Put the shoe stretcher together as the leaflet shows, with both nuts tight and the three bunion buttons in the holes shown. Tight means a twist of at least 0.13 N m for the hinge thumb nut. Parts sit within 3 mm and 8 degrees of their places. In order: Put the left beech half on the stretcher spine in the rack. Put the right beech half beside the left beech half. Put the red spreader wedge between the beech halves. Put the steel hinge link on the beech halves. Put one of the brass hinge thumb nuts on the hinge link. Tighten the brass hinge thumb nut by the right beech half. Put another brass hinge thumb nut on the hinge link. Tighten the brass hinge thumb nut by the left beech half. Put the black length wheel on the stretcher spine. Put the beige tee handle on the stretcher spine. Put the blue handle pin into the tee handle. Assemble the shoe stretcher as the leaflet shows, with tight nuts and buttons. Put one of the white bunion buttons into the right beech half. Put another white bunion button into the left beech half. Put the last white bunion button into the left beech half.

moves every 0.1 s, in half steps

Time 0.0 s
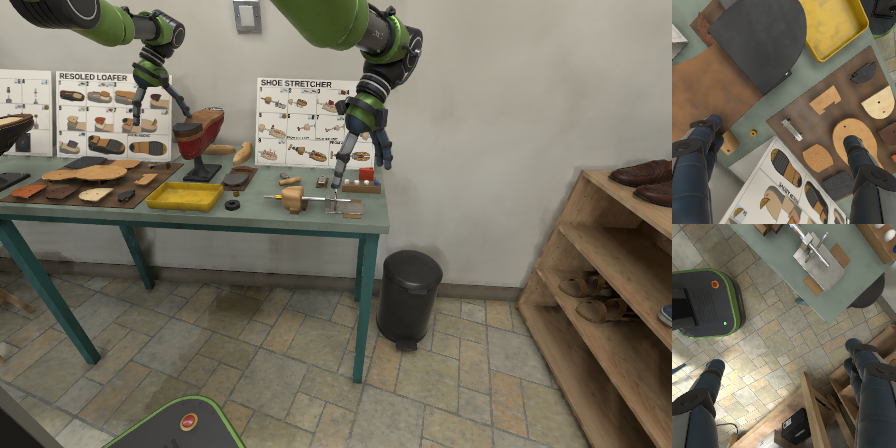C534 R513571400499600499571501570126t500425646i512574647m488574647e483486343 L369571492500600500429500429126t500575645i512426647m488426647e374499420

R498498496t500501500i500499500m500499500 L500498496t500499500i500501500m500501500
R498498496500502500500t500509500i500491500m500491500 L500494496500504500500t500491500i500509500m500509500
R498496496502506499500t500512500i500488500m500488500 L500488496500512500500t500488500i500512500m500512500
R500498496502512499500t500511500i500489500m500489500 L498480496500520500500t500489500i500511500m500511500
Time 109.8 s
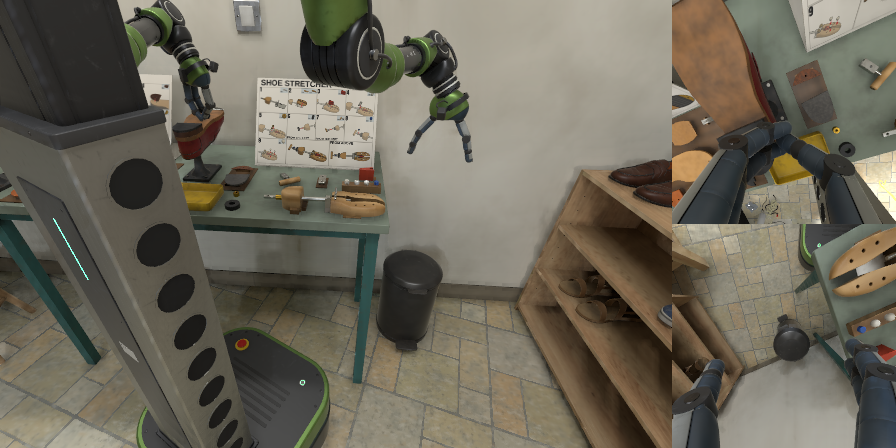C534 R569577447501600499408501540126t500425646i512573647m488574647e502515385 L404566483497599513589508455000t500500642i512500645m488498645e392515397

L437478525486432493500
L440480523486436493500
L447480523488442492500
L457484518489454494500
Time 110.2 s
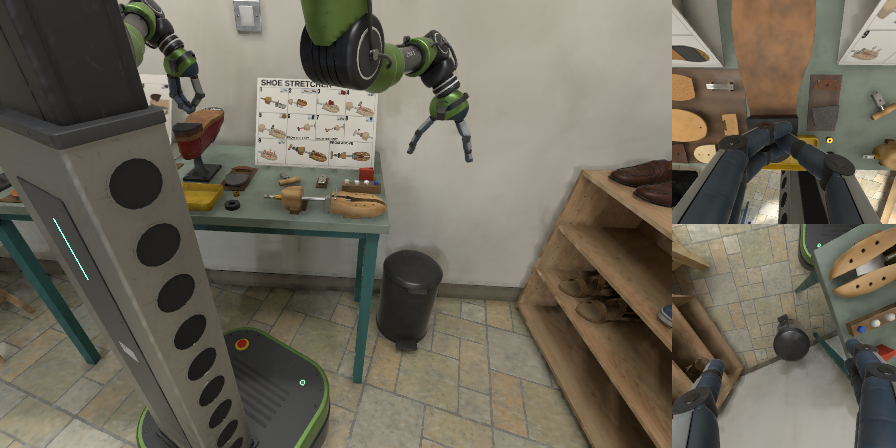C534 R569577447501600499408501540126t500425646i512573647m488574647e502515385 L393562487499600503600501492000t500500642i512500645m488498645e396517403

L467486513492464497500
L479492507495478498500
hold
hold
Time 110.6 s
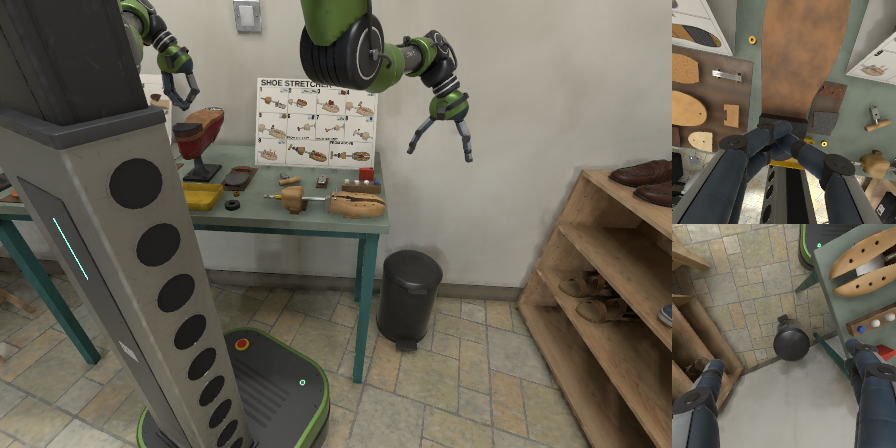C534 R569577447501600499408501540126t500425646i512573647m488574647e502515385 L390561489500600500600500505000t500500642i512500645m488498645e396517406

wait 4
L501500497
hold
hold
hold
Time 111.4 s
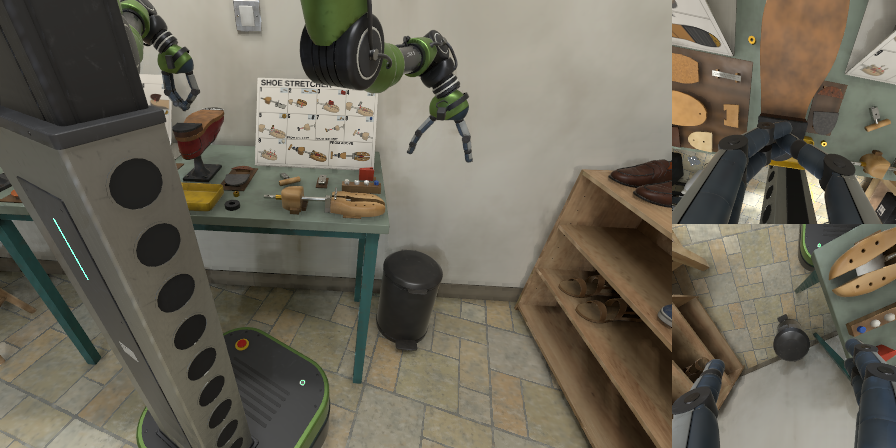C534 R569577447501600499408501540126t500425646i512573647m488574647e502515385 L390561489500600500600500504000t500500642i512500645m488498645e396517406

R497502499500510500500t500504500i500496500m500496500
R496504502500520500500t500512500i500488500m500488500
R493508508500532500500i500488500
R489510514500542500500t500510499i500489499m500489499
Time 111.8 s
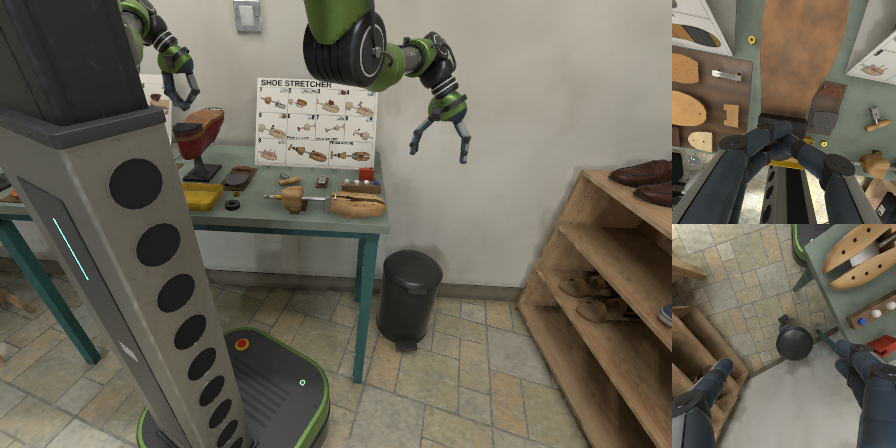C534 R568579448501600499414501552110t500436646i512562647m488563647e503514387 L390561489500600500600500504000t500500642i512500645m488498645e396517406

R484512518500550500500t500510499i500489499m500489499
R483512521498556501500t500511500i500488500m500489500
R481514522498558501500t500511500i500487500m500488500
R481514520498560501500t500512500i500487500m500487500
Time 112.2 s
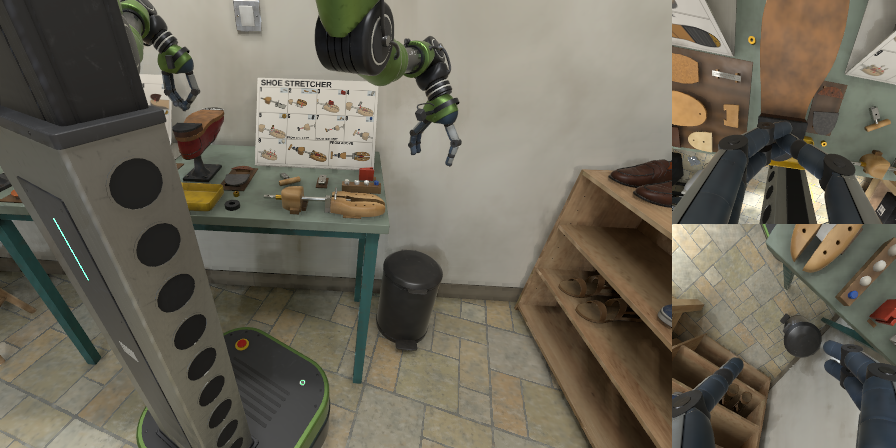C534 R565581452500600498437502578085t500448646i512548646m488550647e507511394 L390561489500600500600500504000t500500642i512500645m488498645e396517406

R479514521500560500500t500511500i500488500m500488500
R477514522500560500500t500511500i500488500m500488500
R480514523501558502500t500512500i500495500m500489500
R481512522501558502500t500510500i500495500m500495500
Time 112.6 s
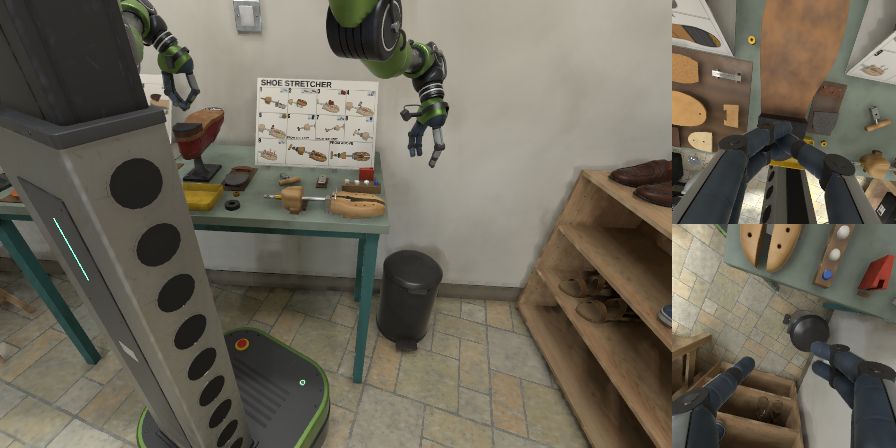C534 R561584456500600498470501595059t500461646i512537646m488536646e511507402 L390561489500600500600500504000t500500642i512500645m488498645e396517406

R482512519501560502500t500505500i500496500m500495500
R480512518498560501500t500503499i500497500
R480512518498560501500t500509498i500492499m500491499
R480512518500560500500t500503500i500498500m500498500
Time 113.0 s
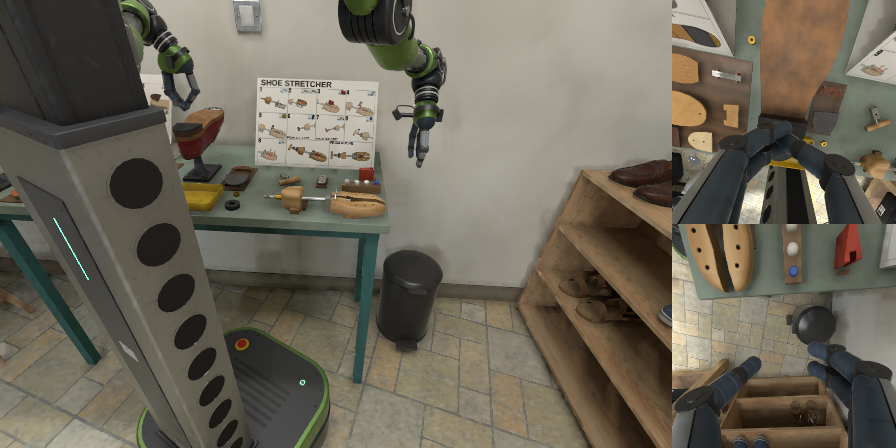C534 R557587460499600498507502600046t500469645i512532646m488531646e515501410 L390561489500600500600500504000t500500642i512500645m488498645e396517406

R480512518501560502500t500499500m500501500
R480510518501560502500t500496501
R481508520501560502500m500502500
R480508518500560500500
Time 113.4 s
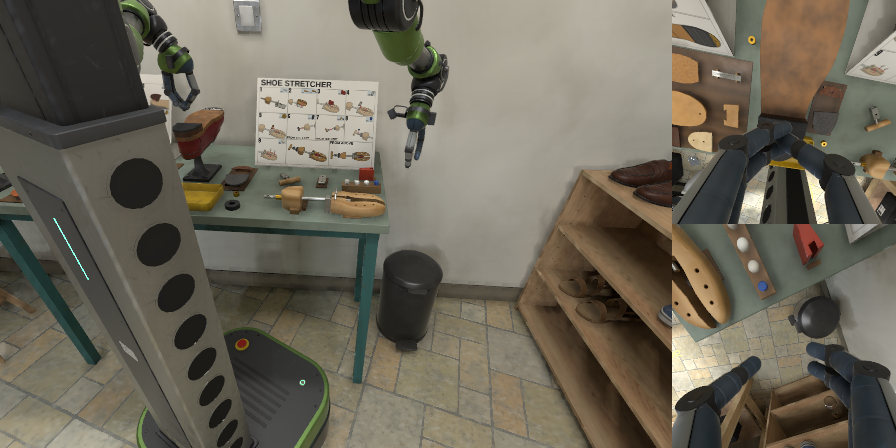C534 R554589464498600499543502590050t500466645i512532646m488533646e520496415 L390561489500600500600500504000t500500642i512500645m488498645e396517406

R478508519500560500500i500501500
R477508517500560500500
R476508515500560500500
R478508515502558499500
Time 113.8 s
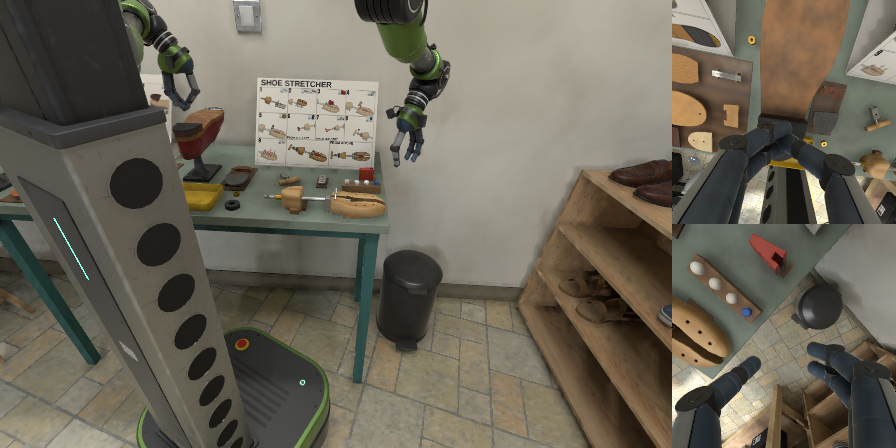C534 R550591468498600499573502568050t500466646i512533646m488533646e522493417 L390561489500600500600500504000t500500642i512500645m488498645e396517406

R477508517503558501500
R476510515503560501500
R477508517501560502500
R478508515500560500500
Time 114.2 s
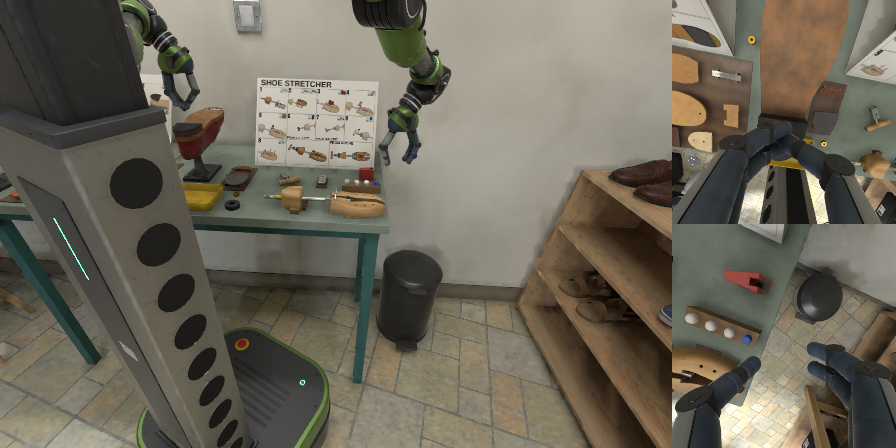C534 R545593471498600500593502537050t500466646i512533646m488533646e521495415 L390561489500600500600500504000t500500642i512500645m488498645e396517406

R480506518500560500500
R479508516500560500500
R477508517502560499500
R476508515502558499500
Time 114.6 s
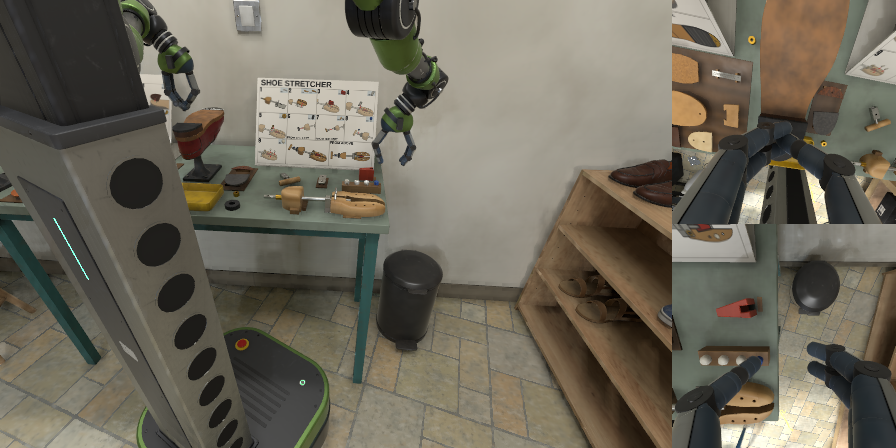C534 R542594475498600500600502500050t500466646i512533646m488533646e518499411 L390561489500600500600500504000t500500642i512500645m488498645e396517406

R476508515502558499500
R476508515500560500500
R474508516500560500500
R474506516502560499500
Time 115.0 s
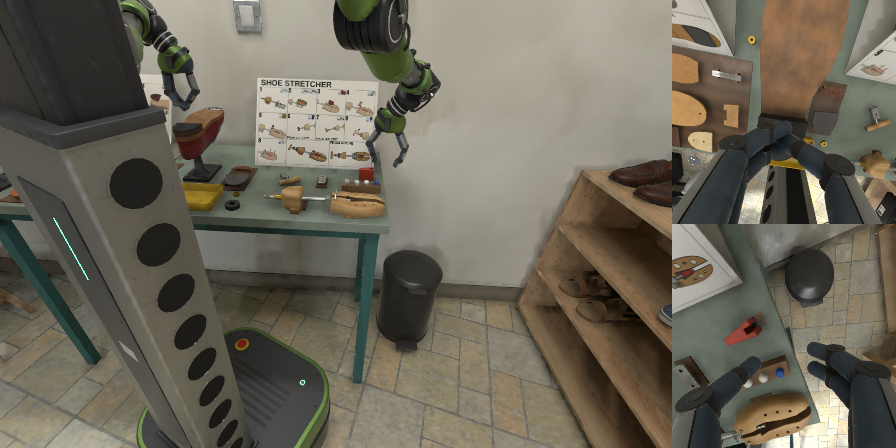C534 R538596479499600500593501464050t500466646i512533646m488533646e514504406 L390561489500600500600500504000t500500642i512500645m488498645e396517406

R474508516502560499500
R476506515502560499500
R476506515502558499500
R476506515502558499500 L499498498
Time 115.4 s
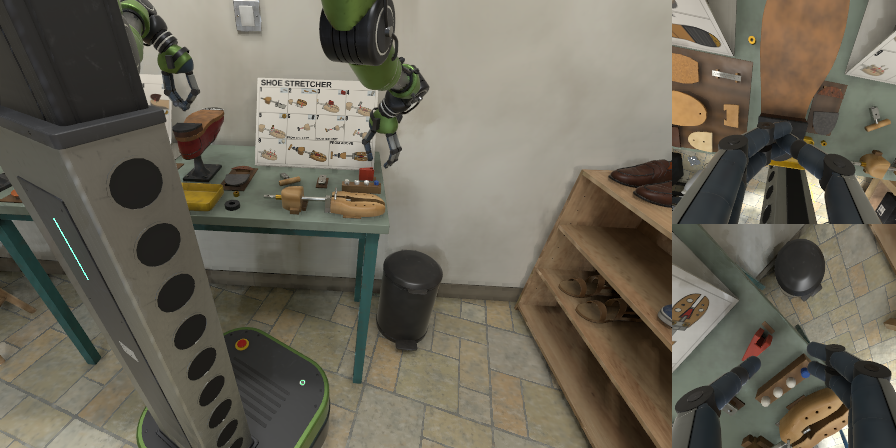C534 R533597482499600501574501432050t500466646i512533646m488533646e508508401 L390561489500600500600500504000t500500642i512500645m488498645e396517406

R476508515502560499500
R477506517500560500500
R477506517500560500500
R477506517502558499500
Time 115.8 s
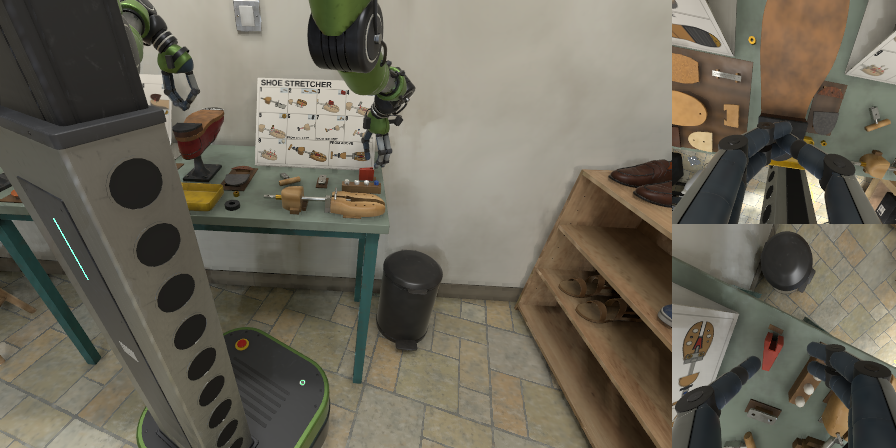C534 R530599486500600500543501410050t500466646i512533646m488533646e503511397 L390561489500600500600500504000t500500642i512500645m488498645e396517406

R478508515502556499500
R480506514502550499500
R485504511500542500500
R486502509500532500500
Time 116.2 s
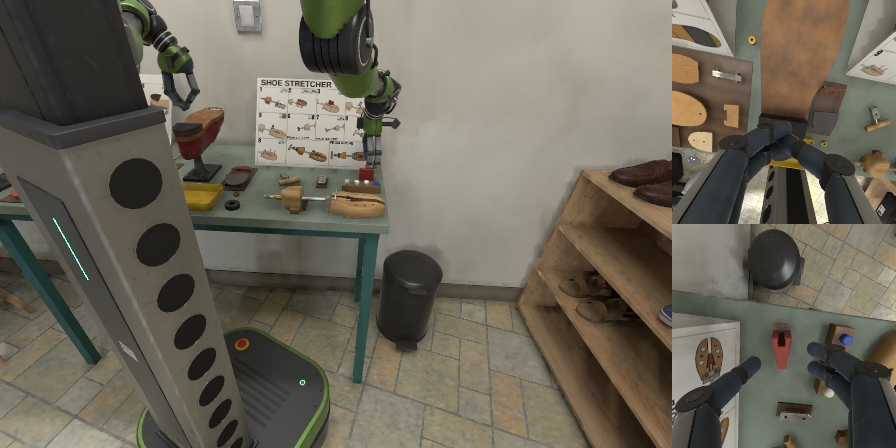C534 R527600488500600501515501401050t500466646i512533646m488533646e500512396 L390561489500600500600500504000t500500642i512500645m488498645e396517406

hold
R496500502502508499500
hold
hold
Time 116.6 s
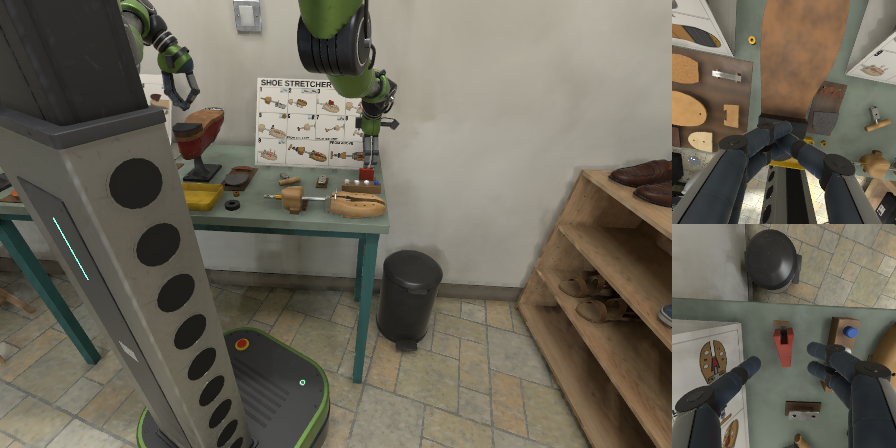C534 R526600489500600501509501400050t500466646i512533646m488533646e499512396 L390561489500600500600500504000t500500642i512500645m488498645e396517406

hold
hold
hold
R501498497
R502498495
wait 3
Rt500504500i500496500m500496500
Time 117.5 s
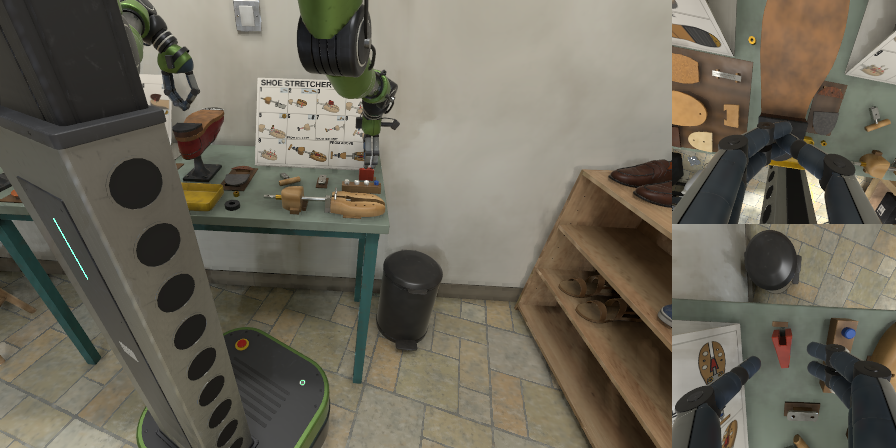C534 R526600489500600501509501400050t500466646i512533646m488533646e499512395 L390561489500600500600500504000t500500642i512500645m488498645e396517406

R500502500t500505500i500495500m500495500
R500506500500502500500t500501500i500499500m500499500
R499510498t500507498i500495499m500495499
R499510498500504500500t500501500i500498500m500498500
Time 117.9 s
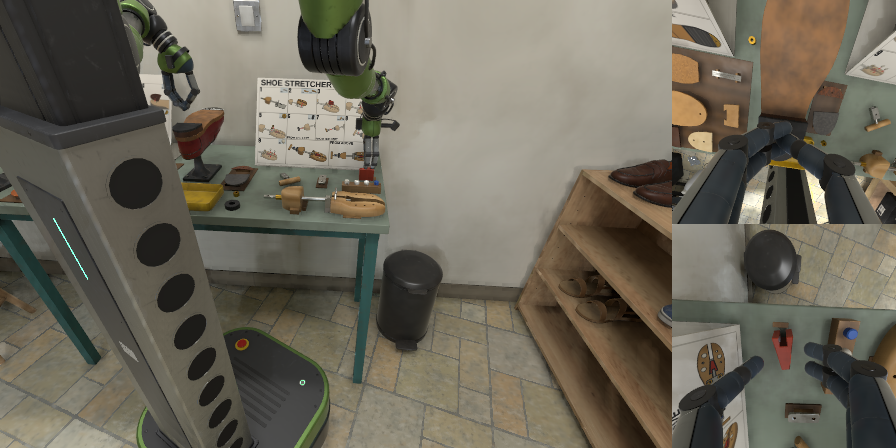C534 R527601489500600501508501400043t500470645i512530646m488530646e499512396 L390561489500600500600500504000t500500642i512500645m488498645e396517406

R499512498t500507498i500495499m500495499
R499512498t500499501i500500501m500500501
R499512498500502500500
R499512498
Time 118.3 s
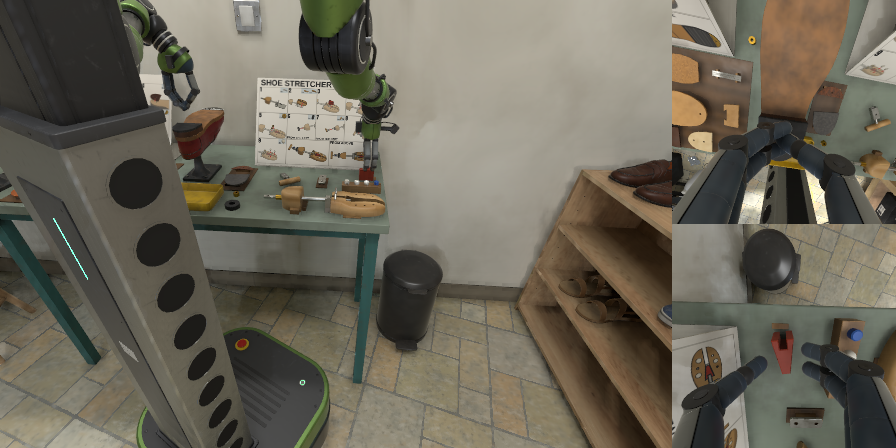C534 R527604489500600501507501400038t500472645i512527647m488527647e499511397 L390561489500600500600500504000t500500642i512500645m488498645e396517406

R499512498500504500500
R501512497
R501512497500504500500
R502512499
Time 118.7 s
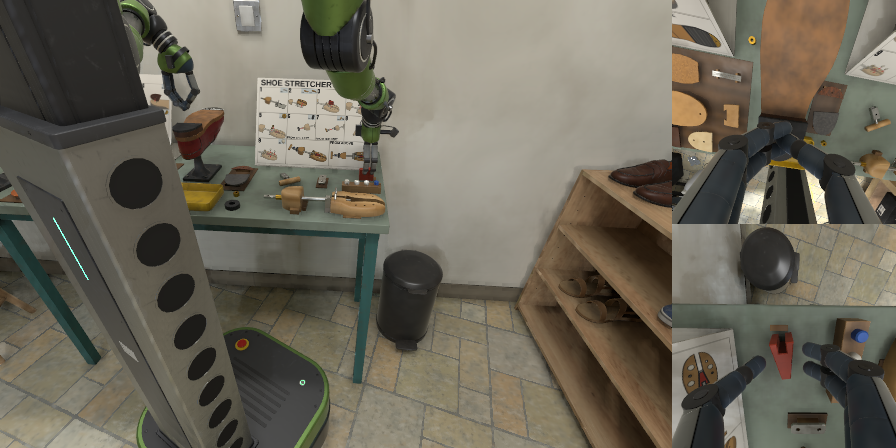C534 R527606489500600501505501400040t500471646i512528647m488528647e500511399 L390561489500600500600500504000t500500642i512500645m488498645e396517406

R500510500
R500506500
hold
hold
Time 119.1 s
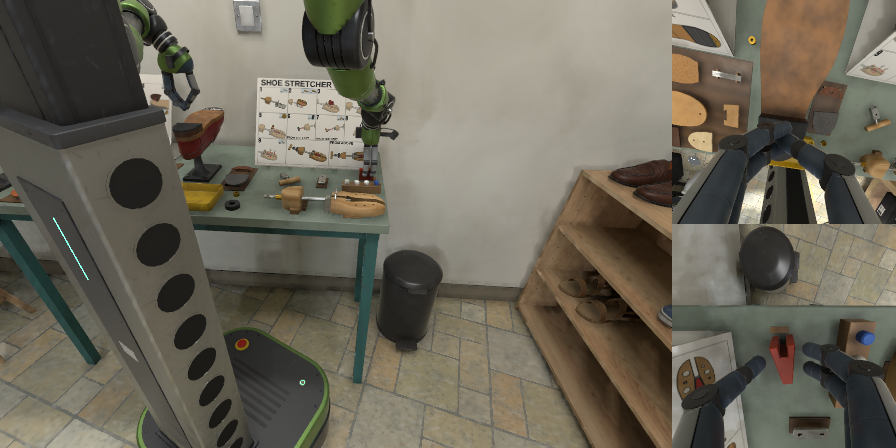C534 R527608489500600501504501400040t500471646i512528647m488528647e500510400 L390561489500600500600500504000t500500642i512500645m488498645e396517406

hold
Rt500505500i500494500m500494500
hold
Rt500505500
Rt500505500i500494500m500494500
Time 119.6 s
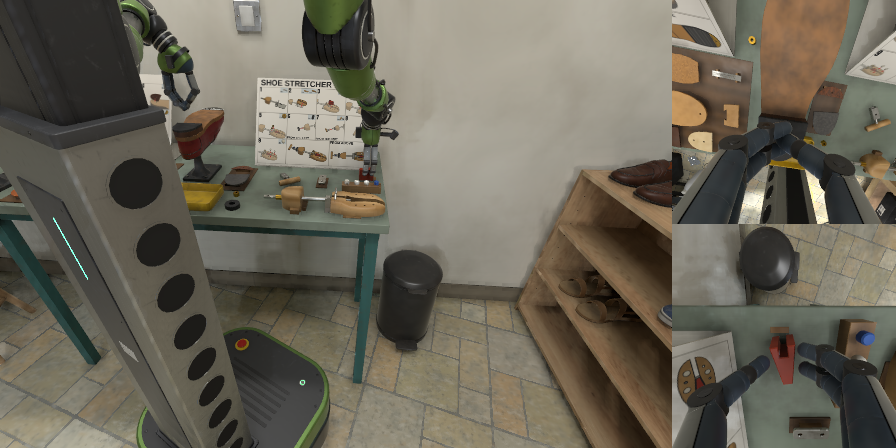C534 R527608489500600501504501400029t500476646i512523647m488523647e500510400 L390561489500600500600500504000t500500642i512500645m488498645e396517406

Rt500505500i500494500m500494500
Rt500505500i500494500m500494500
Rt500505500i500494500m500494500
Rt500505500i500494500m500494500
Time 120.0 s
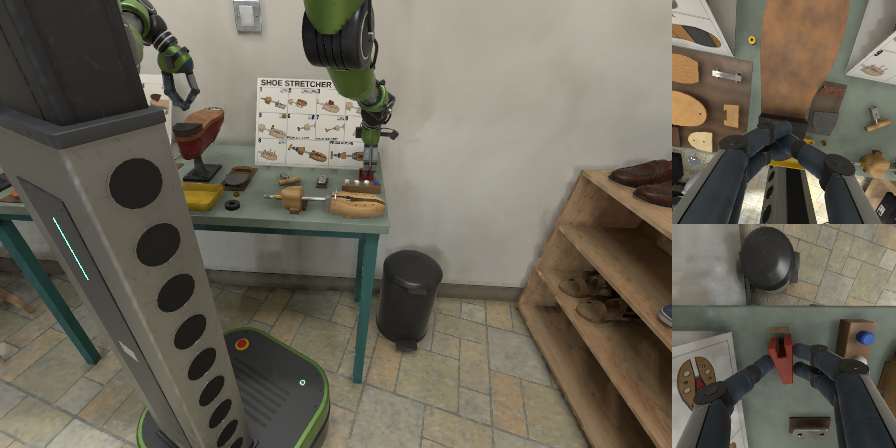C534 R527608489500600501504501400018t500481646i512517647m488516647e500510400 L390561489500600500600500504000t500500642i512500645m488498645e396517406

Rt500501500i500499500m500494500
Rt500503499i500497499m500498499
Rt500508497i500493497m500495498
Rt500513495i500490496m500492496
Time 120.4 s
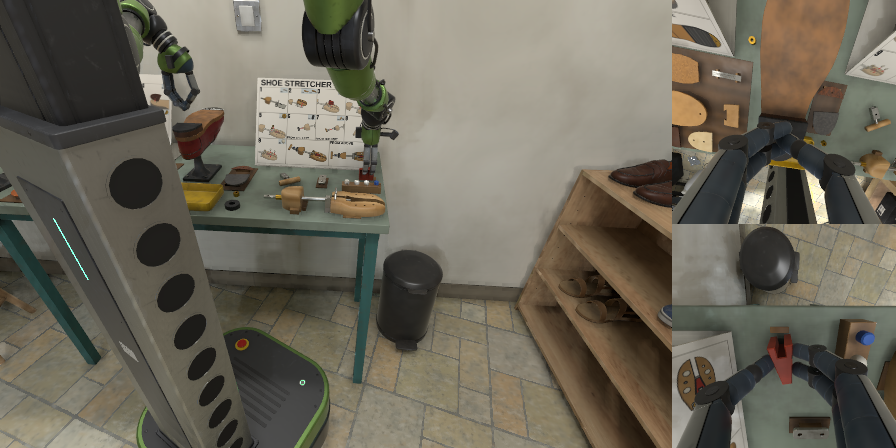C534 R527608489500600501504501400016t500482646i512516647m488514647e500510400 L390561489500600500600500504000t500500642i512500645m488498645e396517406

Rt500514494i500489496m500490496
Ri500488496
Rt500513495
hold
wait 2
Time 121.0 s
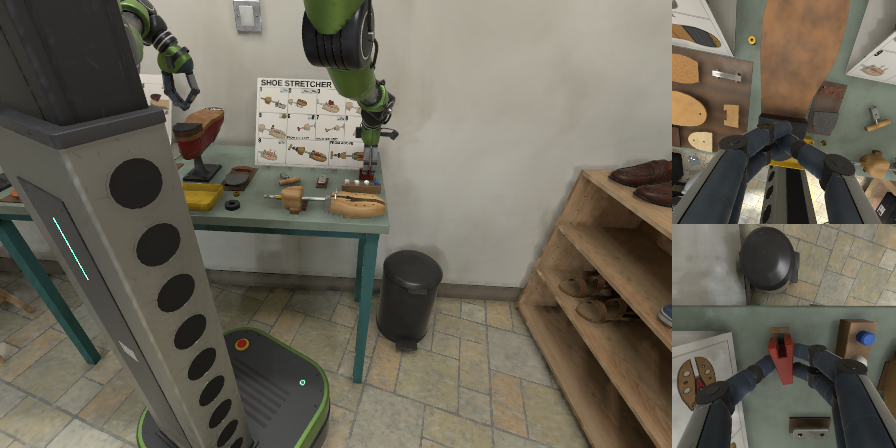C534 R527608489500600501504501400015t500483645i512516647m488514647e500510400 L390561489500600500600500504000t500500642i512500645m488498645e396517406

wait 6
R497488499
R497476497
R497462497500494500500
R496452495500486500500
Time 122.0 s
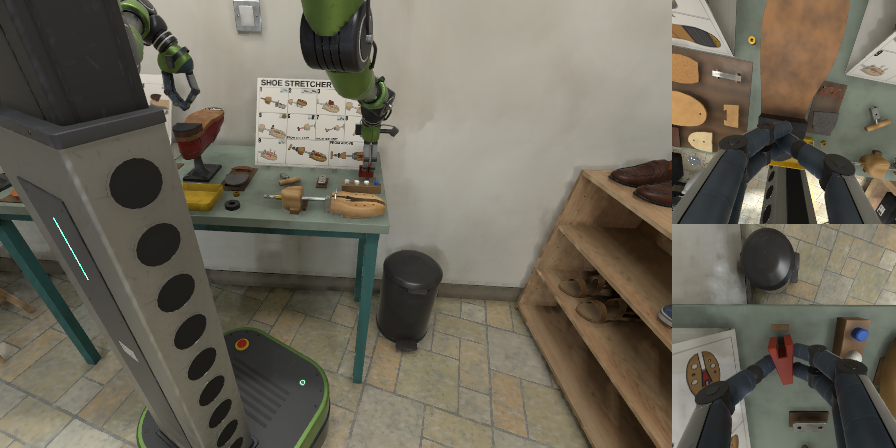C534 R526605489500600501505501400015t500483645i512516647m488514647e499511398 L390561489500600500600500504000t500500642i512500645m488498645e396517406

R497448495500476500500
R497454493499466498500
R497464488501460497500
R494476483500458496500
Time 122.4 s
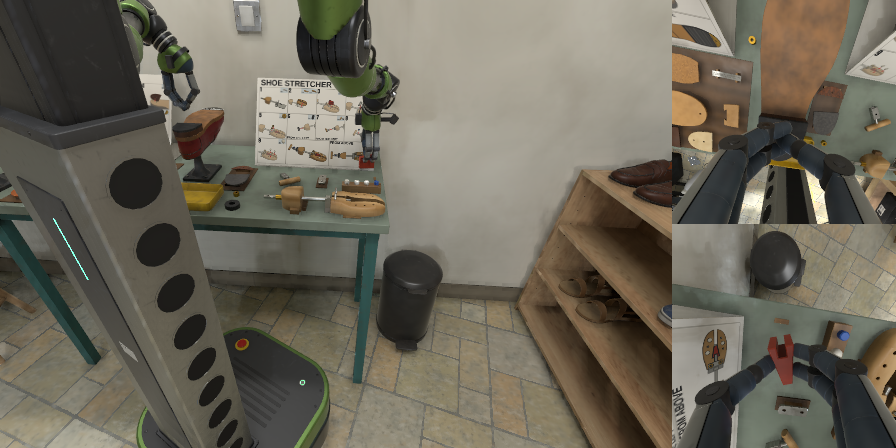C534 R526596488501600501523501403015t500483645i512516647m488514647e499513394 L390561489500600500600500504000t500500642i512500645m488498645e396517406

R493486475498456496500
R490490469498456496500
R491490467500456496500
R490494465500456496500
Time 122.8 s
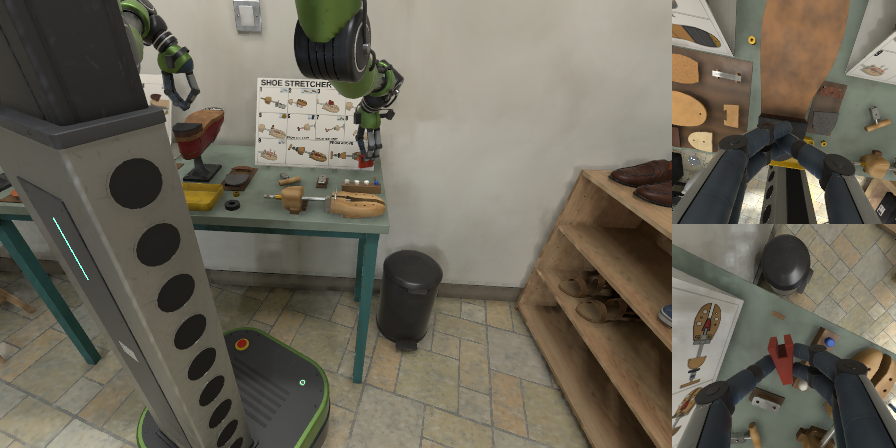C534 R524594483504600501549499413015t500483645i512516647m488514647e498514391 L390561489500600500600500504000t500500642i512500645m488498645e396517406

R491494467500456496500
R491494471498456496500
R492494473498458496500
R492496473499458494500
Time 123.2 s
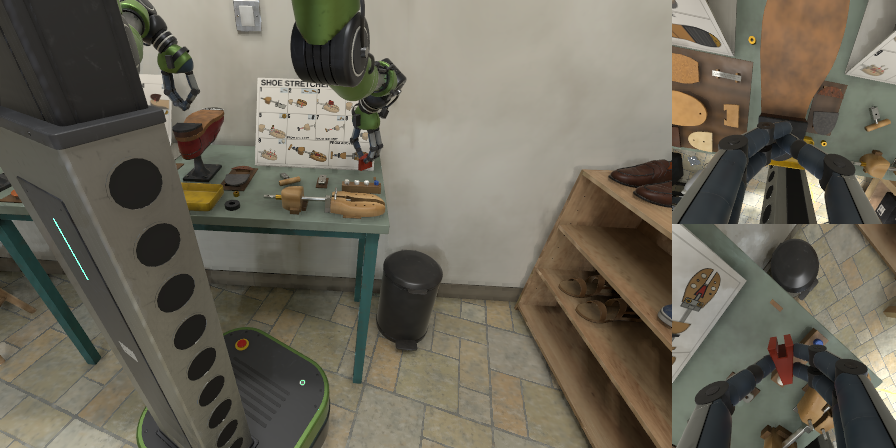C534 R522593478506600502571497429015t500483645i512516647m488514647e497515388 L390561489500600500600500504000t500500642i512500645m488498645e396517406

R491496471499456494500
R490496469499456494500
R493496470500456496500
R493498470500456496500
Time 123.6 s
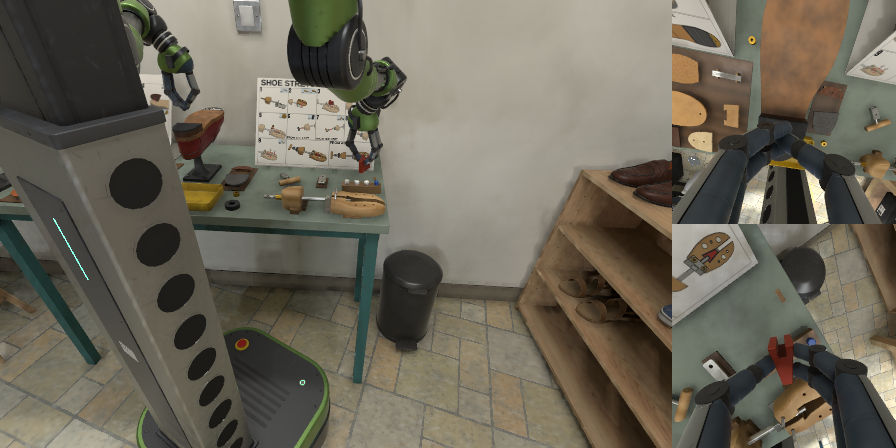C534 R521593473509599505587494451015t500483645i512516647m488514647e496515385 L390561489500600500600500504000t500500642i512500645m488498645e396517406

R493498470498456496500
R492498473498458496500
R492500473500458496500
R491500471499456494500
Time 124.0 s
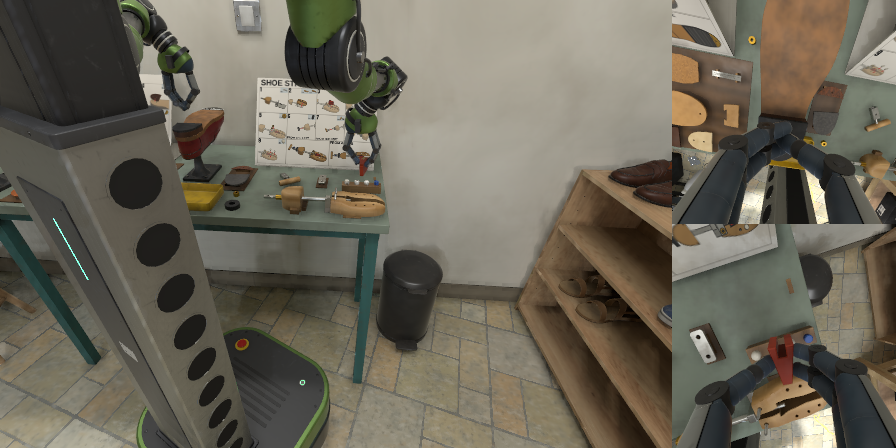C534 R519593468510599507597492476015t500483645i512516647m488514647e496516383 L390561489500600500600500504000t500500642i512500645m488498645e396517406

R491500471499456494500
R491500471500456496500
R491502471500456496500
R493502470500456496500
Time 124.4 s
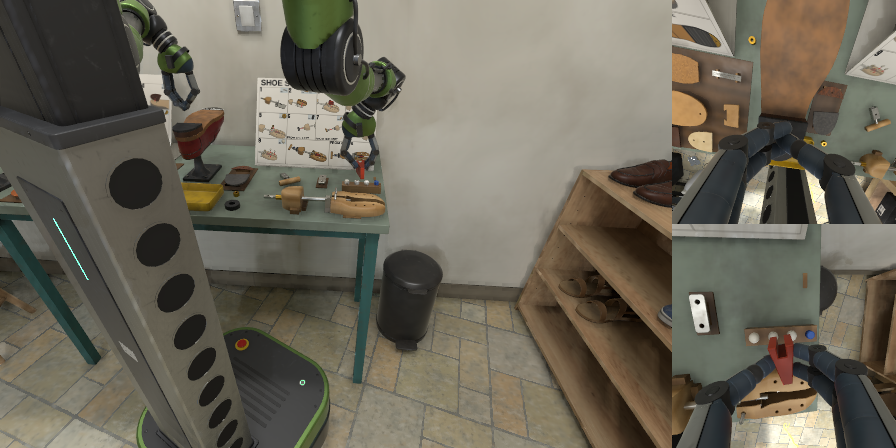C534 R518593463511599511599488503015t500483645i512516647m488514647e494517381 L390561489500600500600500504000t500500642i512500645m488498645e396517406

R493502470497458495500
R493502470498458496500
R492502473498456496500
R492502473500456496500t500512496i500487495m500490496
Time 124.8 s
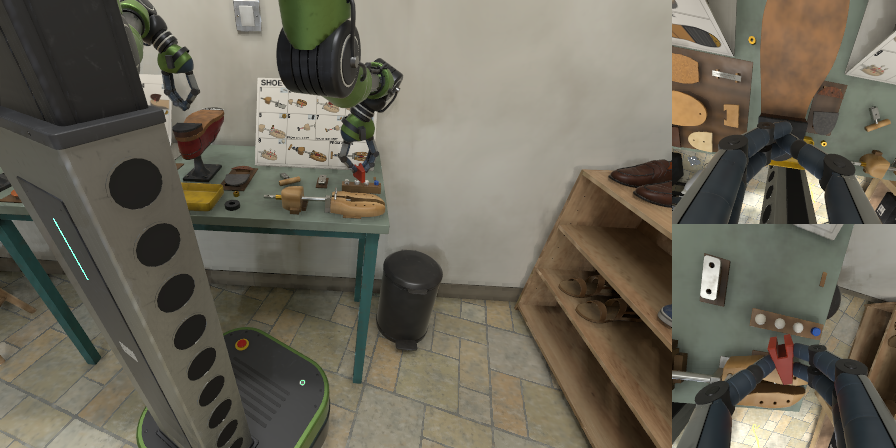C534 R517594458511599513594486530015t500483645i512516647m488514647e493517379 L390561489500600500600500504000t500500642i512500645m488498645e396517406

R492500473500456496500
R493502470498456496500
R493502470497456495500
R493502470497458495500
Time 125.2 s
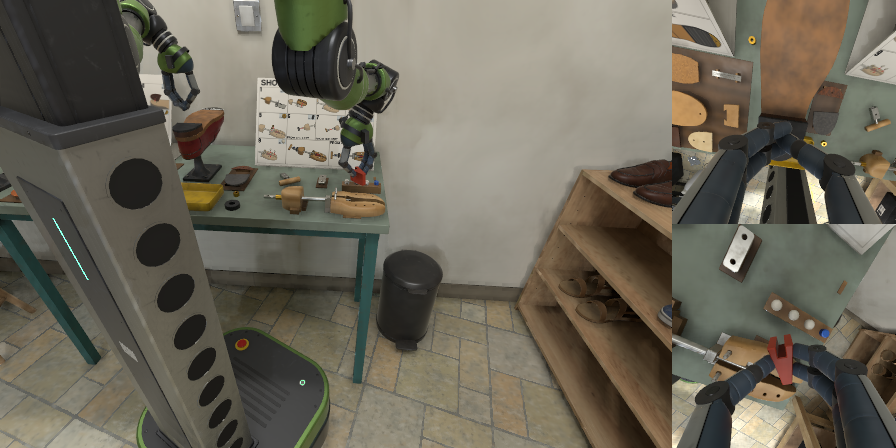C534 R516594453509598516582483555015t500483645i512516647m488514646e492517376 L390561489500600500600500504000t500500642i512500645m488498645e396517406

R494502472500458496500
R493502470498456496500
R493502470498456496500
R490500469497456497500
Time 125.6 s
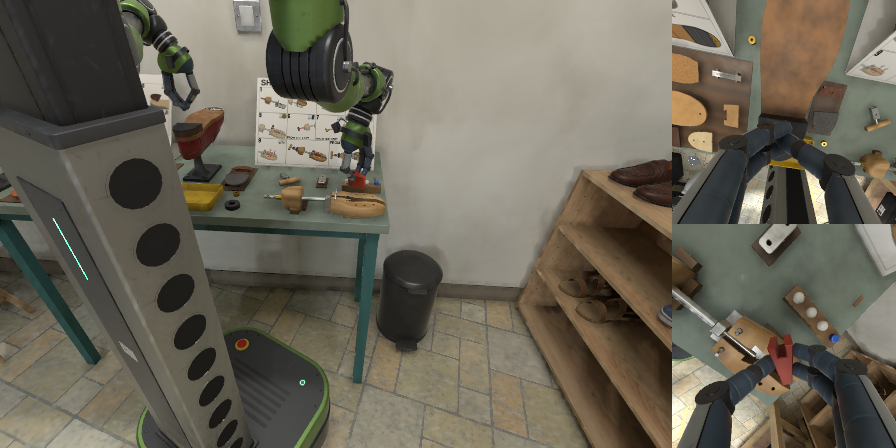C534 R514595448507598517564482575015t500483645i512516647m488514646e490518373 L390561489500600500600500504000t500500642i512500645m488498645e396517406

R490500469497456497500
R490500469497456497500
R494500472498458496500
R494502474498458496500
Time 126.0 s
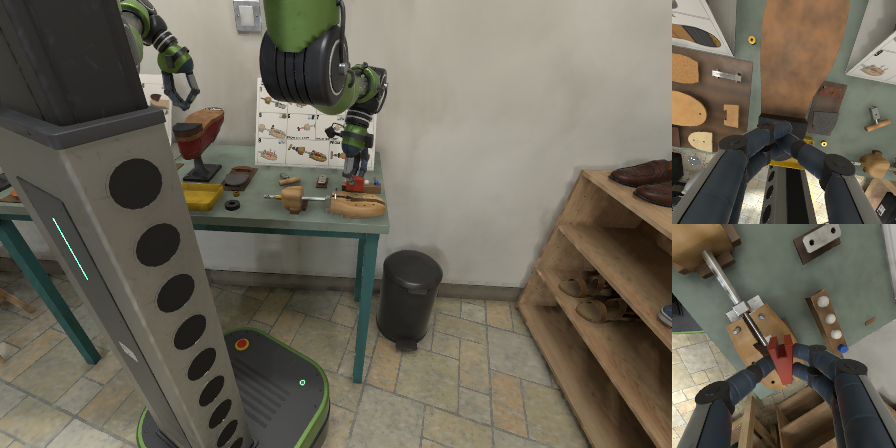C534 R513595443504598518541482590015t500483645i512516647m488514646e489518370 L390561489500600500600500504000t500500642i512500645m488498645e396517406

R494504478497460497500
R496506482495464498500
R499510487493470499500
R500512491494478501500
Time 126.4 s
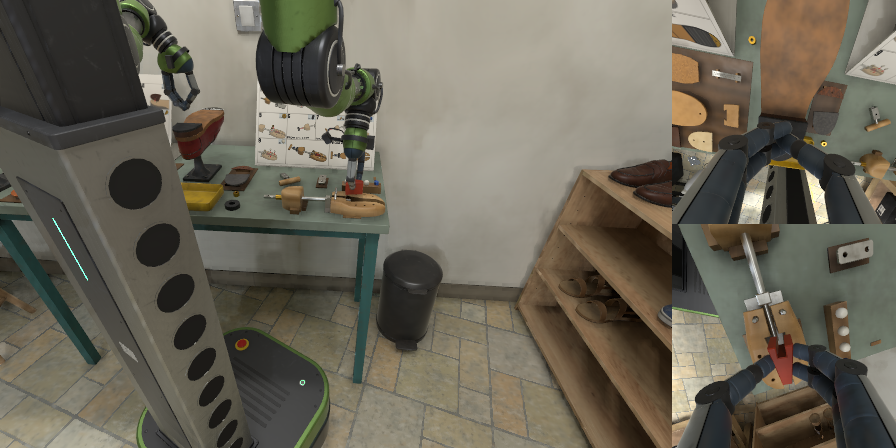C534 R513596439501599515519485597015t500483645i512516647m488514646e488518369 L390561489500600500600500504000t500500642i512500645m488498645e396517406

R500508496496486500500
hold
R498500496
hold
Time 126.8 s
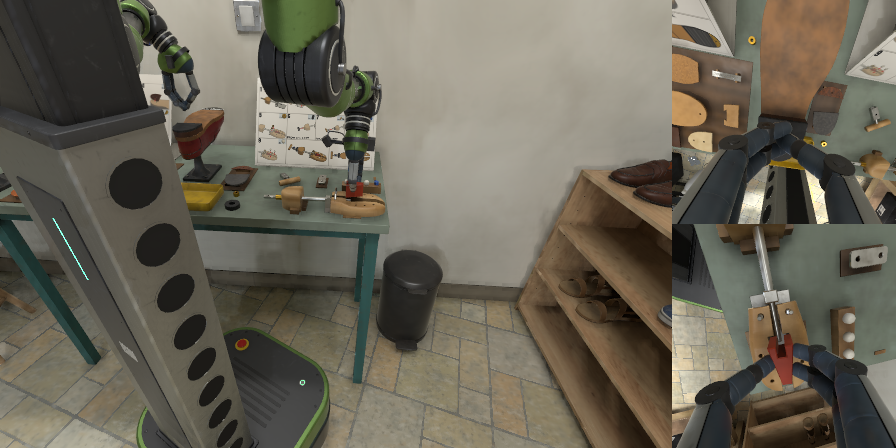C534 R513598439501599513513487598015t500483645i512516647m488514646e488518370 L390561489500600500600500504000t500500642i512500645m488498645e396517406

hold
hold
R502502499
R504504498499500503500
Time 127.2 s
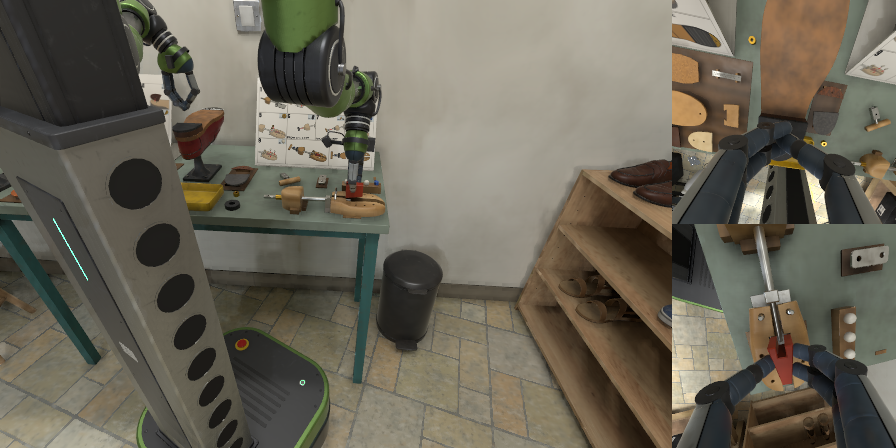C534 R513598439501599513513487598015t500483645i512516647m488514646e488518369 L390561489500600500600500504000t500500642i512500645m488498645e396517406

R505504497497500503500
R505506497
R504506498496500502500
R501506497496500500500
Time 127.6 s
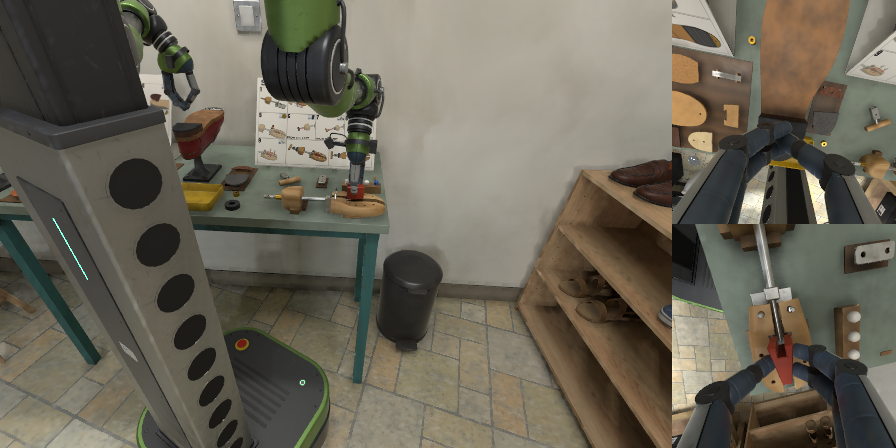C534 R514599439499599511513489599015t500483645i512516647m488514646e489518371 L390561489500600500600500504000t500500642i512500645m488498645e396517406

R500506500494500501500
R498506501
R499508503496500500500
R498508501496500500500
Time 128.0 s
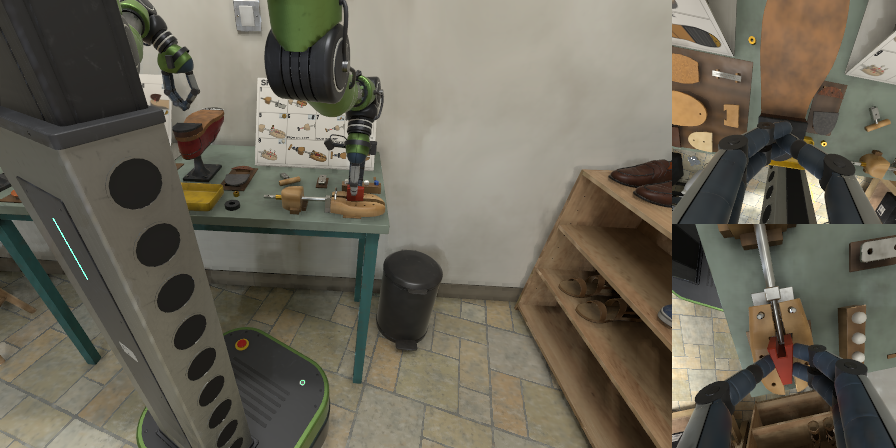C534 R513601439499600508513492599015t500483645i512516647m488514646e490518374 L390561489500600500600500504000t500500642i512500645m488498645e396517406

R498506501
R500506500496500500500
R500506500496500500500
R500508500496500500500
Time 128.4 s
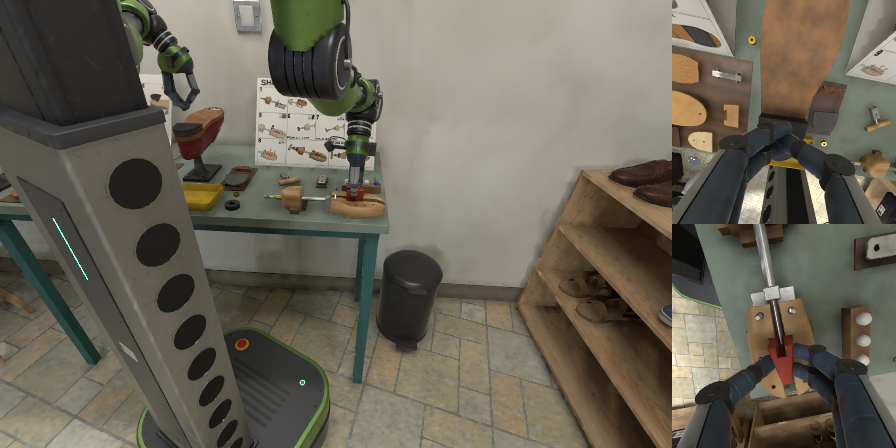C534 R513602439499600505513495599015t500483645i512516647m488514646e491518376 L390561489500600500600500504000t500500642i512500645m488498645e396517406

R500506500
R499506498498500501500
R499506498498500501500
R499506498
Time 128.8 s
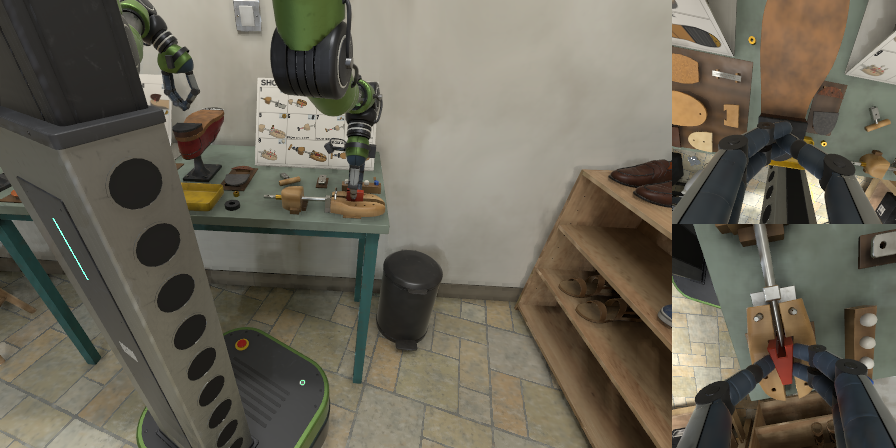C534 R513603439498600504513496599015t500483645i512516647m488514646e491517378 L390561489500600500600500504000t500500642i512500645m488498645e396517406

R502506499
R500506500498500501500
R499506498
R499508498
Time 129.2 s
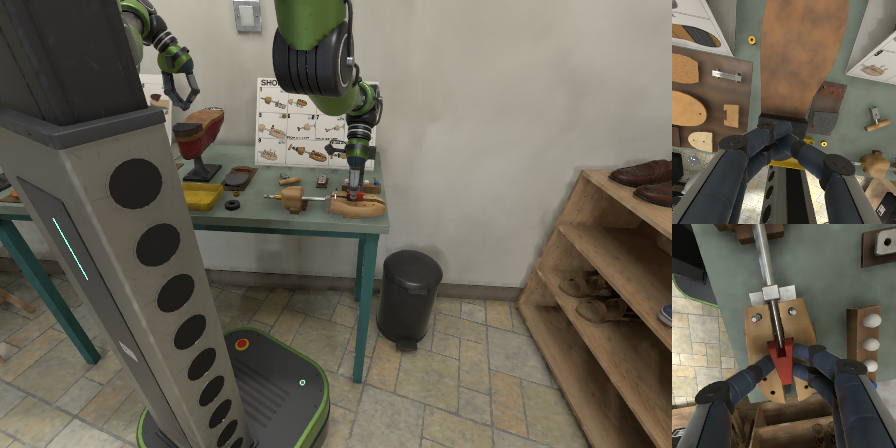C534 R513605440498600503513497599015t500483645i512516647m488514646e492517379 L390561489500600500600500504000t500500642i512500645m488498645e396517406

R499508498
R500506500
R500504500499500498500
hold
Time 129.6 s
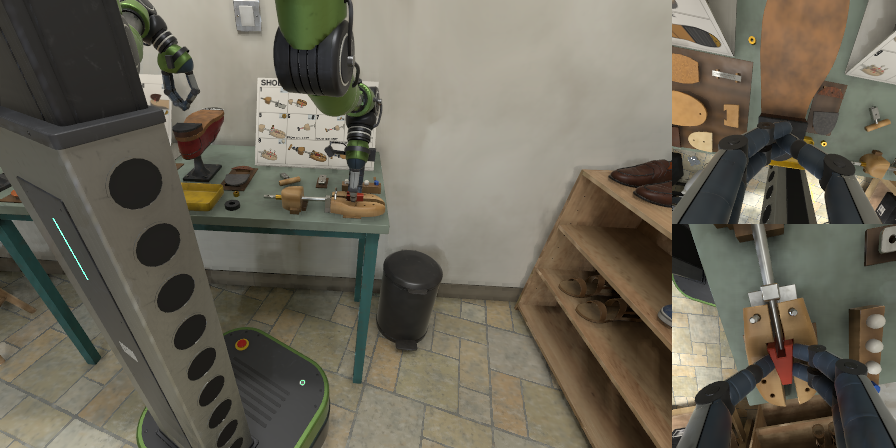C534 R513606440498600502513498599015t500483645i512515646m488514646e492517380 L390561489500600500600500504000t500500642i512500645m488498645e396517406

R501500497
hold
hold
Rt500509497i500491497m500493497
Rt500503499i500497499m500498499
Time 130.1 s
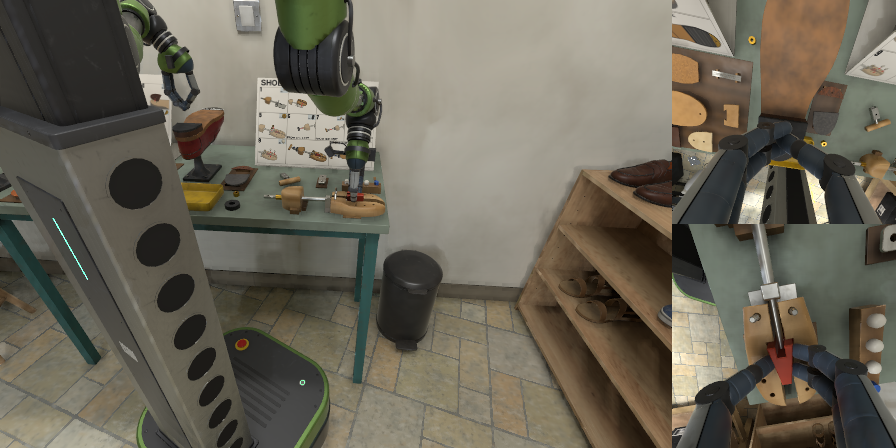C534 R514606440499600502513498599015t500483645i512515647m488514646e492517380 L390561489500600500600500504000t500500642i512500645m488498645e396517406

Rt500499500i500501500m500501500
Rt500498500i500502500m500502500
Rt500497500i500504500m500503500
Rt500496500i500505500m500504500
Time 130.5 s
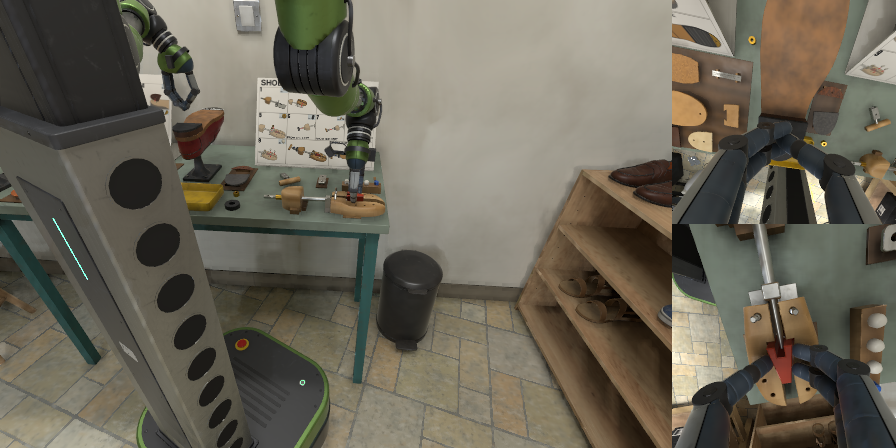C534 R514606439499600502513498599020t500479646i512517646m488516646e492517380 L390561489500600500600500504000t500500642i512500645m488498645e396517406

Rt500488500i500514500m500513500
R499500498t500481500i500524500m500521500
Rt500476500i500533499m500527500
Rt500473500i500529499m500529500
